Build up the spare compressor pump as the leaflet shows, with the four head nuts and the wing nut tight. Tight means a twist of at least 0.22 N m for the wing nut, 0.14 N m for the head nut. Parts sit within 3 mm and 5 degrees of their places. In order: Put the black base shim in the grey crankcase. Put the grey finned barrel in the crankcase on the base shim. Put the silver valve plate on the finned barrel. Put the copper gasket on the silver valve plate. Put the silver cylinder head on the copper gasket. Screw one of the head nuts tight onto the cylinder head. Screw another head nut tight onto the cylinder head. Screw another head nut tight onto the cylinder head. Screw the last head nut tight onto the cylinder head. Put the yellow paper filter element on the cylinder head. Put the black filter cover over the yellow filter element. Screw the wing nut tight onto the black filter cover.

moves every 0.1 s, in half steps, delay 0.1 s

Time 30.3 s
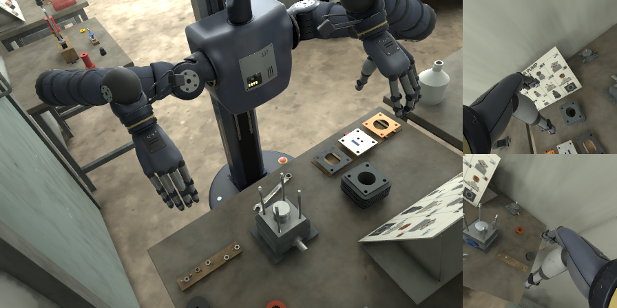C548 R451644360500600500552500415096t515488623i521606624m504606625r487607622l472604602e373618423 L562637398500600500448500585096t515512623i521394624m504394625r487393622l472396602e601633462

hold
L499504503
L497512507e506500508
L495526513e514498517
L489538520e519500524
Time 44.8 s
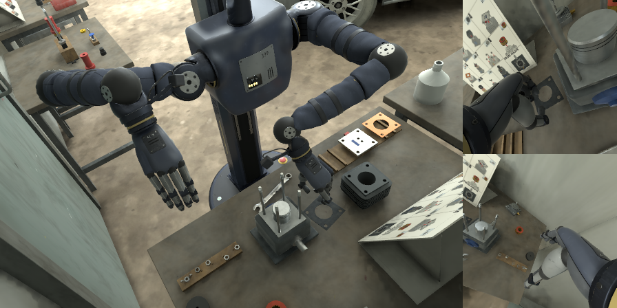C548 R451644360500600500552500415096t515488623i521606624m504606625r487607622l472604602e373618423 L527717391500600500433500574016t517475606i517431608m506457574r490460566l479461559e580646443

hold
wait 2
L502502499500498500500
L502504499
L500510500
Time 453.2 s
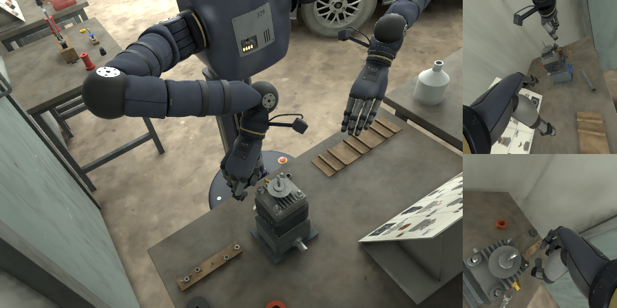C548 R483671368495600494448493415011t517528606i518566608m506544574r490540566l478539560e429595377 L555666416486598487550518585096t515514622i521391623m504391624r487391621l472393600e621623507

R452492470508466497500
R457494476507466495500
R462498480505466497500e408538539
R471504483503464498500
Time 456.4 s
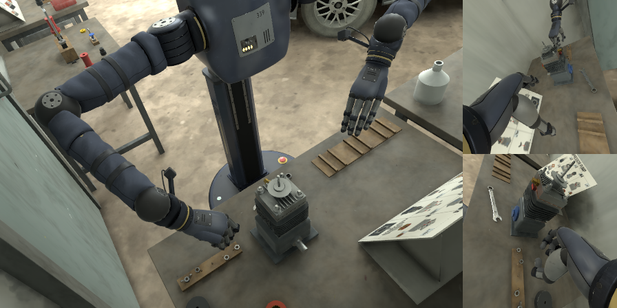C548 R462698353500600500600500505011t517528606i518566608m506544574r490540566l478539560e384617398 L555666416486598487550518585096t515514622i521391623m504391624r487391621l472393600e621623507

R499548498500464500500
R501546502500464500500
R503544501500464500500
R503544501500466500500
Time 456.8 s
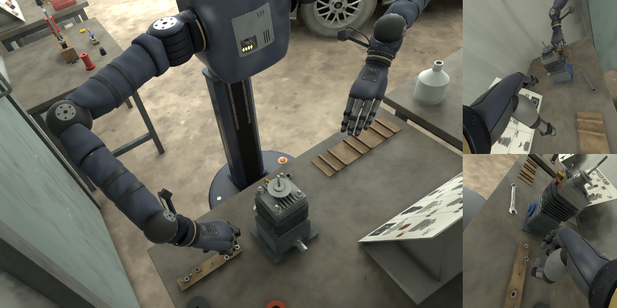C548 R462708353500600500595500532011t517528606i518566608m506544574r490540566l478539560e392619391 L555666416486598487550518585096t515514622i521391623m504391624r487391621l472393600e621623507

R502544499500472500500
R501542497500478500500
R502534499500486500500
R501526502498492501500
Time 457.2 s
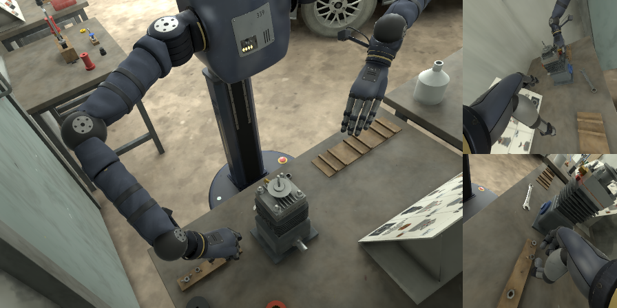C548 R463717353500600500587500550011t517528606i518566608m506544574r490540566l478539560e399624386 L555666416486598487550518585096t515514622i521391623m504391624r487391621l472393600e621623507

R499514503498496501500
hold
R500498500
hold
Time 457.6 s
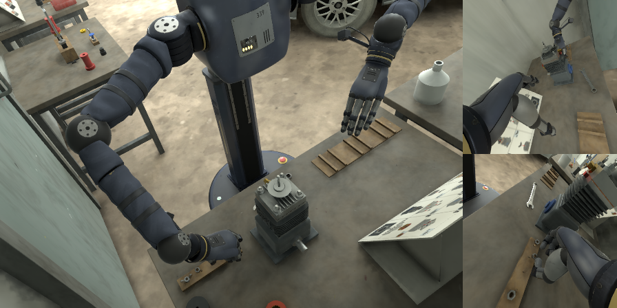C548 R463720353500600499585501552011t517528606i518566608m506544574r490540566l478539560e401626385 L555666416486598487550518585096t515514622i521391623m504391624r487391621l472393600e621623507

hold
hold
R500502500501500497500
R499504498
R499508498502502496500
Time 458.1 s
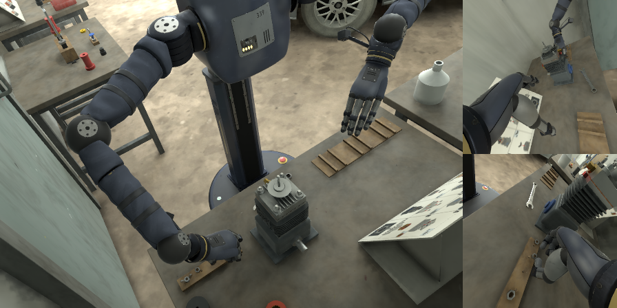C548 R463720353500600499585500552011t517528606i518566608m506544574r490540566l478539560e401626385 L555666416486598487550518585096t515514622i521391623m504391624r487391621l472393600e621623507

R502512499504504495500
R500514500504504495500
R500514500502502496500
R498514501
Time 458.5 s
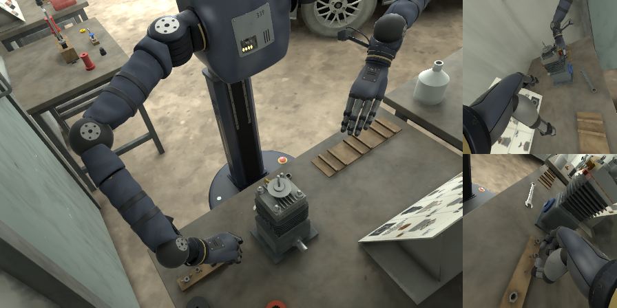C548 R463722353504600502586496550011t517528606i518566608m506544574r490540566l478539560e402629385 L555666416486598487550518585096t515514622i521391623m504391624r487391621l472393600e621623507

R498514501
R500510500
R501506502
hold
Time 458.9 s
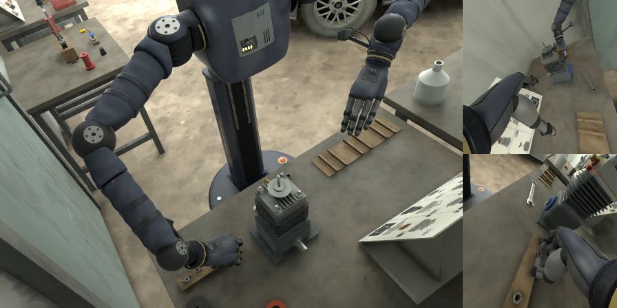C548 R463725353504600502587495550011t517528606i518566608m506544574r490540566l478539560e403630385 L555666416486598487550518585096t515514622i521391623m504391624r487391621l472393600e621623507

hold
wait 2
R500502500
hold
R500502500
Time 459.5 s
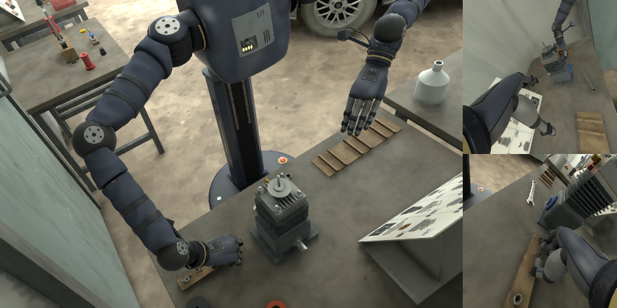C548 R463726353504600502587495550011t517528606i518566608m506544574r490540566l478539560e403631385 L555666416486598487550518585096t515514622i521391623m504391624r487391621l472393600e621623507

R500502500
R500502500
R500502500
R500504500
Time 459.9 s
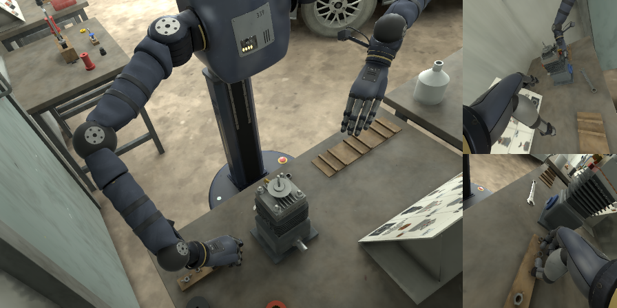C548 R463726353504600502587495550011t517528606i517566608m506544574r490540566l478539560e403631385 L555666416486598487550518585096t515514622i521391623m504391624r487391621l472393600e621623507

hold
Rt500500501
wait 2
Rt500504501i500495500
hold
R501502502t500504500i501495500
Ri501495500
